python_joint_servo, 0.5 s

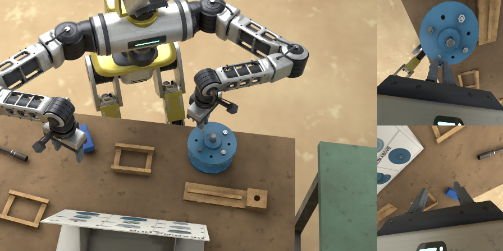R joints 87 68 -65 118 -80 110 -83, 362 -294 962, 0 0 -100, -72 -70 0, 65. L joints 94 38 -80 121 99 -100 121, 344 113 930, 0 1 -100, 59 -80 -1, 12. Torso joints 315. Base. Camera 1249 -288 2466, -50 20 -84, 28 96 6
right.servo_j([1.513, 1.187, -1.136, 2.058, -1.403, 1.920, -1.450])
right.gripper.move(0.065)
left.servo_j([1.646, 0.667, -1.398, 2.117, 1.736, -1.738, 2.105])
left.gripper.move(0.012)
torso.move(0.315)
base.move(0.000, 0.000, 0.000)

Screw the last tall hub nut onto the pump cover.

left.servo_j([1.608, 0.676, -1.424, 2.131, 1.687, -1.710, 2.101])
left.gripper.move(0.000)
